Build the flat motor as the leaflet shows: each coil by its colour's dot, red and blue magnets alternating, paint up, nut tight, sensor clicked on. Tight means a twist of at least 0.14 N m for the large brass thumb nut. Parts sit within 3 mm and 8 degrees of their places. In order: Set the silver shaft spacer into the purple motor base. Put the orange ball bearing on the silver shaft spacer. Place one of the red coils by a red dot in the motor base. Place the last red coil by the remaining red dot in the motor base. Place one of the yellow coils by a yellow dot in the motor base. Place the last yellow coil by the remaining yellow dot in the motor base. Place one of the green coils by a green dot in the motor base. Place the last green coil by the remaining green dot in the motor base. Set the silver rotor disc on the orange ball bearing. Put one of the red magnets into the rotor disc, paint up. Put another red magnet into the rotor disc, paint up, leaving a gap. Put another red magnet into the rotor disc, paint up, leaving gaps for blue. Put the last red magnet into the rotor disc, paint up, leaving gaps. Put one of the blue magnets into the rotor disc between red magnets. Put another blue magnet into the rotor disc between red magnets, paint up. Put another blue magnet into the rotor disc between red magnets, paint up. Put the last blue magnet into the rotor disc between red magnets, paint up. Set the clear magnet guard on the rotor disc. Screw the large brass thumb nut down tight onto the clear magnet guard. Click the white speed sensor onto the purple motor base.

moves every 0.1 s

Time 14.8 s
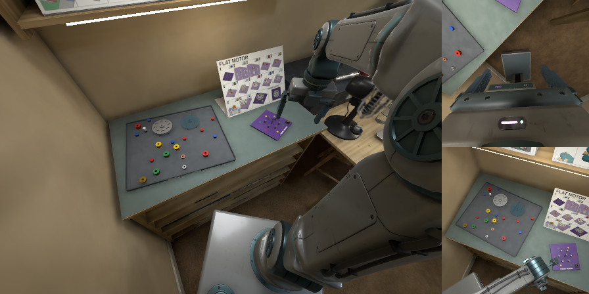C553 R563596352500600500599500483110e545517268

hold
B500500503
B500500512
B500500525
R499500500 B500500539
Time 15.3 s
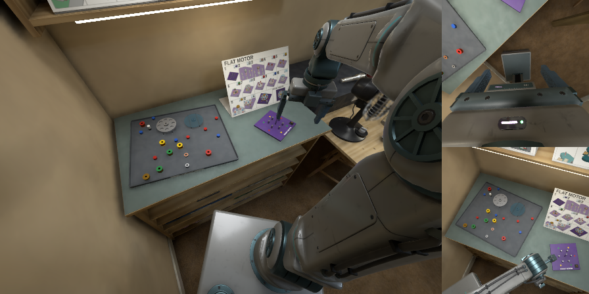C553 R563596352500600500599500483110e545517268

B500500550
R499500500 B500500559
B500500567
B500500574
R499500500 B500500579
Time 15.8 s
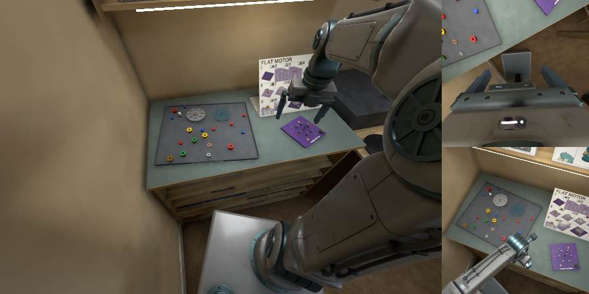C553 R562596352500600500599500483110e545517268

B500500582
B500500583
B500500582
B500500578
B500500573
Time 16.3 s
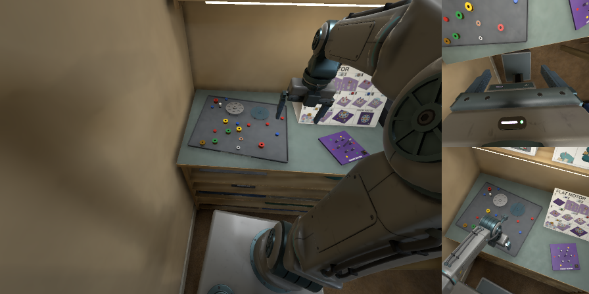C553 R562596352500600500599500483110e546517268

B500500566
R501500500 B500500557
B500500546
B500500534
R501500500 B500500522
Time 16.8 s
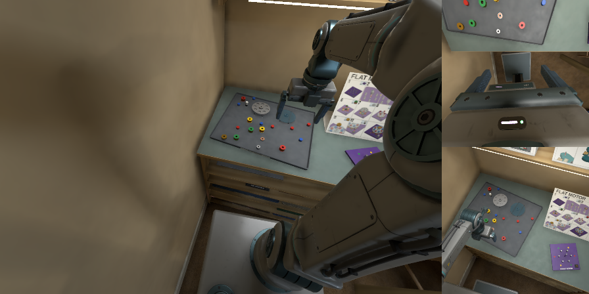C553 R562596352500600500599500483110e545517268

B501500510
R501500500 B508500499
R501500500 B521500489
B537499481
B550499475
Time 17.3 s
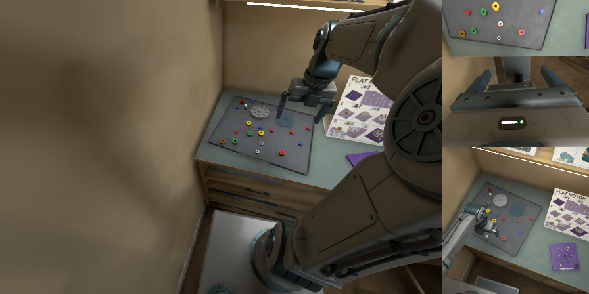C553 R563595352500600500599500483110e545517266

B556499473
B555499474
B547499476
B535499483
B518500492
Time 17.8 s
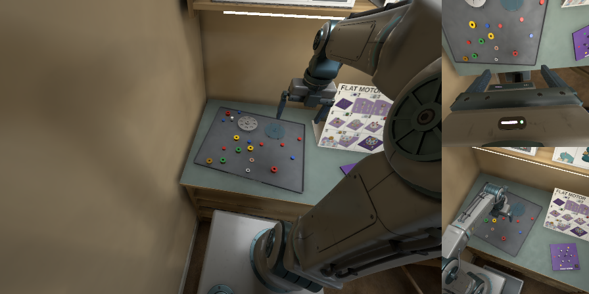C553 R563596352500600500599500483110e545517266

hold
hold
hold
hold
hold
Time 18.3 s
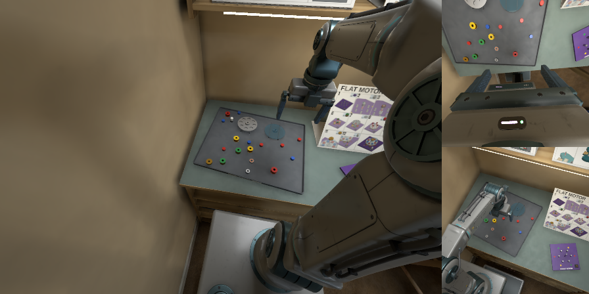C553 R563596352500600500599500483110e545517268

hold
R494508498500500500460
R487519496500499500460
R477532493500497500460
R470542491500496500464
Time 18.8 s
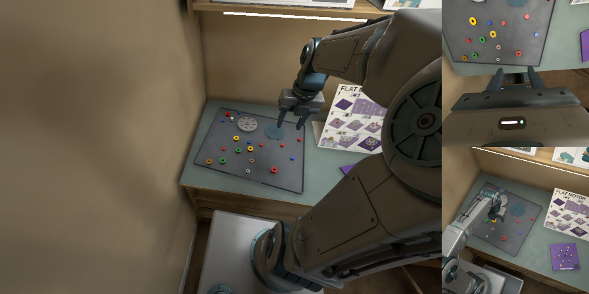C553 R556605350500600500599500486038e545517268

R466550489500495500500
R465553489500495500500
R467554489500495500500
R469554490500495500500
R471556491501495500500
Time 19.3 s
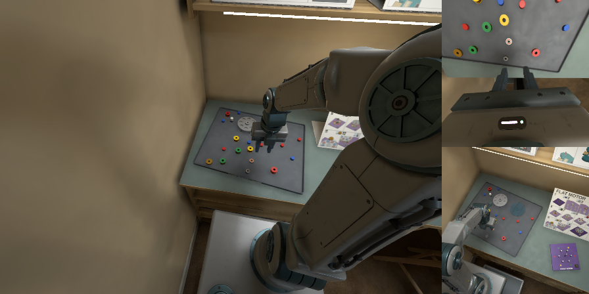C553 R539633344501600500600499495034e545518276

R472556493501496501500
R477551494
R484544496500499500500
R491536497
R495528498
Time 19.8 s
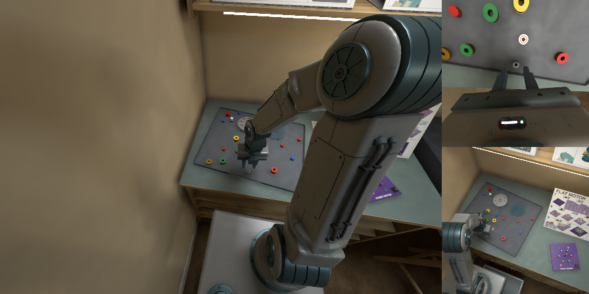C553 R530657342501600500600499498034e544523295

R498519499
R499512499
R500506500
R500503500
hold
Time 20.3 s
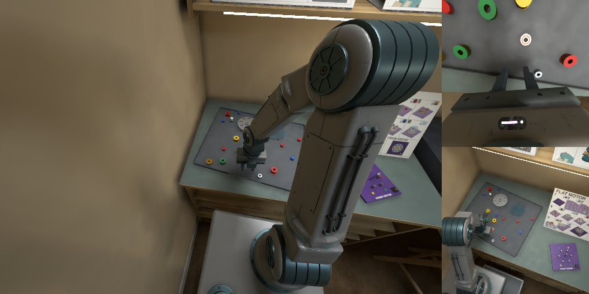C553 R530662342500600500600500497034e543526301

hold
hold
R502491499500502500500
R506484497500505500500
R515484492500513500500
R523491488500519500500
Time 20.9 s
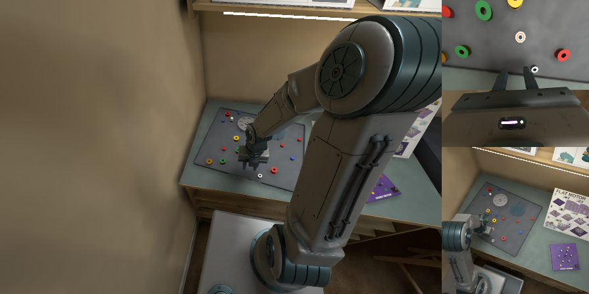C553 R532657340501600500599499489034e545523296

R525501488500517500500
R521509490500510500500
R513513494500505500500
R506511498
R502508499500500500500
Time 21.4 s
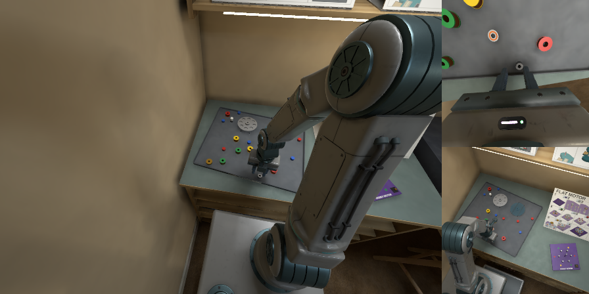C553 R541660336500600501596500471034e547523296

R501504499
R501502500
hold
hold
hold
R503504499
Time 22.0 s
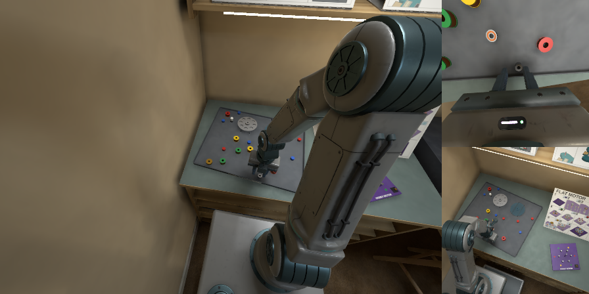C553 R542662336500600501596500472034e547524297

R506508499
R506511499
R503512500
R501510500
R501506500
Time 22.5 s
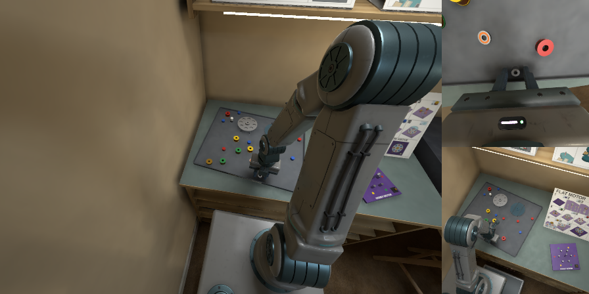C553 R544667336500600500596500472034e548526302

R501502500
hold
R500500501500500500478
R500500500
hold
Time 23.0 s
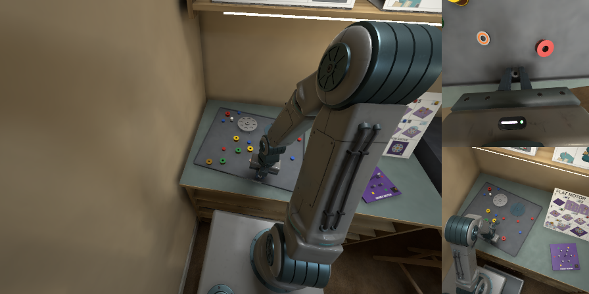C553 R544667336500600500596500472017e548527303

hold
hold
hold
R500492500
R501483500
R503475500
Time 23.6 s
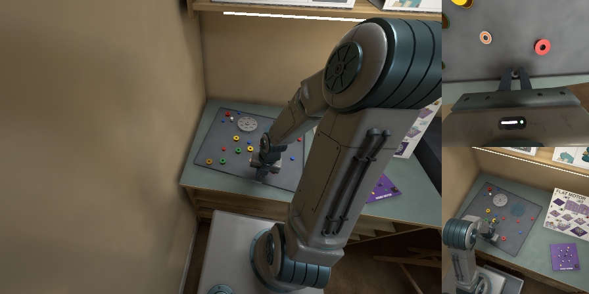C553 R544663336500600500596500472017e548525299

R505472500
R510474500
R513480500
R510489500
R504496501
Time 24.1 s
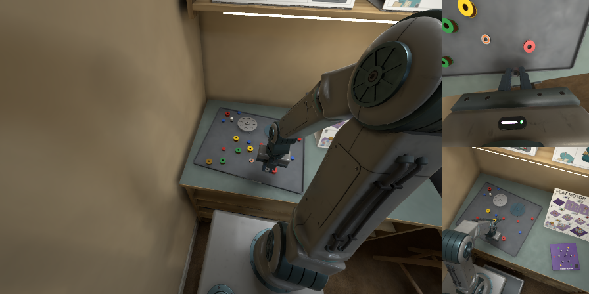C553 R548653336500600500596500472017e549520287

hold
hold
R510498499500501500500
R521495499500503500500
R538491499500506500500
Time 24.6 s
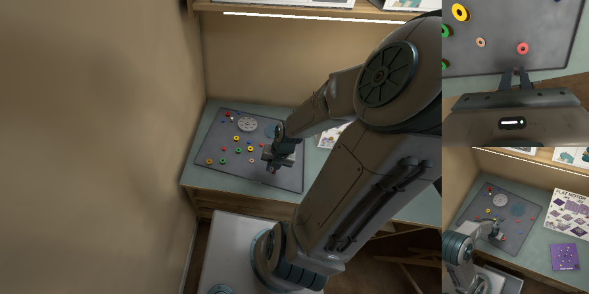C553 R554651336500600500595500469017e550520286

R552489499500510500500
R561488498500513500500
R563489498500515500500
R563490498500517499500
R563492499499519499500
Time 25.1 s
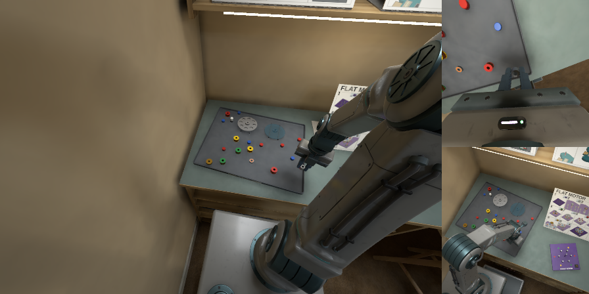C553 R582646335500600501586500449017e557520284

R563494499499520499500
R562496500500520500500
R563497499500519500500
R564498498500518499500
R565499498500516499500
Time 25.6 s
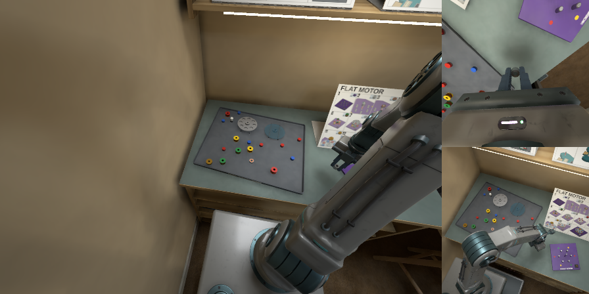C553 R618644335500600500561500421017e569525290

R565499498500514499500e534515510
R565498497500511499500e535517508
R564499497501508500500e534519508
R558501497501505500500e532521509
R552503498e530520507
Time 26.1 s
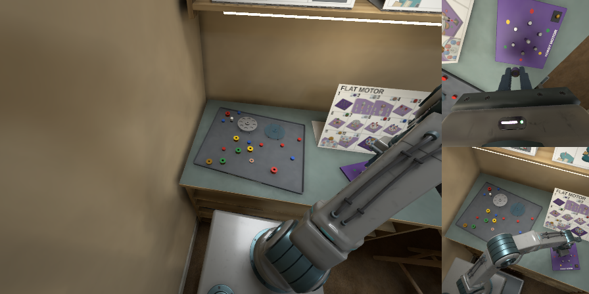C553 R650644334500600500548500412017e587534295

R542504499500500499500
R533505499
R522506499
R515507499
R509506500
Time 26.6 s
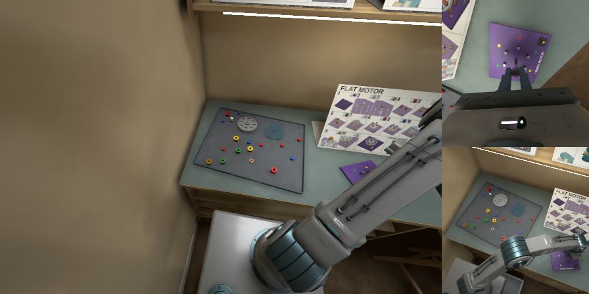C553 R664647333500600500548500412017e597542297

R505506500
R502504500
hold
R500501500
hold
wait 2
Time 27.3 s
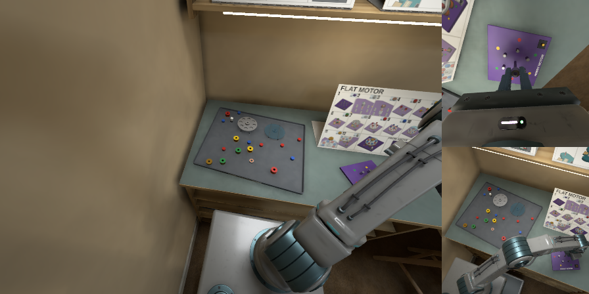C553 R665648333500600500548500412017e598543298

R497501500
R495501499
R495502499
R498503499
R500505500
